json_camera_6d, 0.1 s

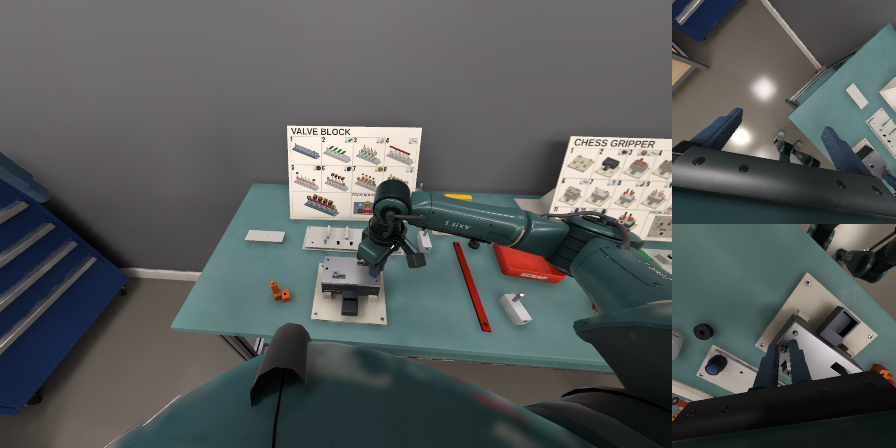R 98 108 540, 0 71 71, -70 50 -50, 15. L -460 -23 284, -13 53 84, 87 -35 35, 110. Base. Head -10 45. Camera 1394, 0 -71 -71
{"right": {"position": [0.098, 0.108, 0.540], "rotation": [0.710, 0.497, -0.500, -0.704, 0.501, -0.502], "gripper": 0.015}, "left": {"position": [-0.460, -0.023, 0.284], "rotation": [-0.483, -0.774, 0.411, 0.867, -0.355, 0.350], "gripper": 0.110}, "base": [0.000, 0.000, 0.000], "head": [-0.176, 0.785]}

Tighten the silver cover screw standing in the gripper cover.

{"right": {"position": [0.098, 0.101, 0.535], "rotation": [0.716, 0.492, -0.495, -0.698, 0.506, -0.507], "gripper": 0.020}, "left": {"position": [-0.459, -0.023, 0.284], "rotation": [-0.483, -0.774, 0.411, 0.867, -0.355, 0.351], "gripper": 0.110}, "base": [0.000, 0.000, 0.000], "head": [-0.175, 0.785]}
